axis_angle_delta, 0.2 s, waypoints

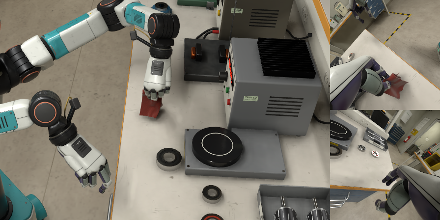R 670 48 122, 1 1 -100, 96 26 1, 50, tips 15 15 122, 24 80 123, 6 80 123, -9 31 78, -18 32 70. L 504 399 92, -15 22 -96, -58 77 26, 0, tips 16 -39 122, 23 -52 120, 5 -49 123, -8 -28 64, -17 -31 57. Camera 1336 -419 1075, -51 54 -67, 69 72 5

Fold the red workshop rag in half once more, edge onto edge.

right position: 0.0 0.0 -0.1; gripper: 5.0; thumb: 0.0 0.0 0.0; index: 0.0 0.0 0.0; middle: 0.0 -0.1 0.0; ring: 0.0 0.0 -0.1; little: 0.0 0.0 0.1
left position: -0.9 1.3 1.0; rotation: 0.81 0.59 0.06 7.7; thumb: 0.2 -2.3 -1.0; index: -0.1 1.0 -0.4; middle: 0.0 1.1 -0.6; ring: 0.0 0.0 -0.2; little: 0.1 0.0 0.2
